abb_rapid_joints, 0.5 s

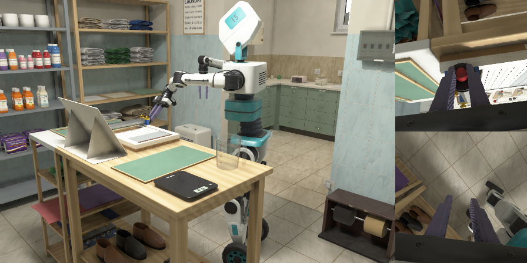R joints 94 46 -79 115 -81 102 138, 394 -180 177, -1 0 -100, -92 -39 1, 34. L joints 90 2 -112 59 65 -98 127, 609 186 71, 25 66 -70, -93 36 0, 21. Torso joints 409. Base. Camera -551 1995 572, 40 -88 -26, -91 -42 1
T_ROB_R: MoveAbsJ [94.0,45.7,-78.7,115.1,-81.0,101.9,137.7], vmax, fine, tool0;
T_ROB_R: g_MoveTo 34.0;
T_ROB_L: MoveAbsJ [90.1,2.3,-112.3,58.6,65.2,-98.2,126.7], vmax, fine, tool0;
T_ROB_L: g_MoveTo 20.7;
Set_torso [408.5];
Set_base [0.0,0.0,0.0];

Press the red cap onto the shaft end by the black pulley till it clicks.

T_ROB_L: MoveAbsJ [90.1,2.1,-112.1,58.4,65.2,-98.4,126.5], vmax, fine, tool0;
T_ROB_L: g_MoveTo 10.9;
Set_base [-0.1,-0.1,0.0];
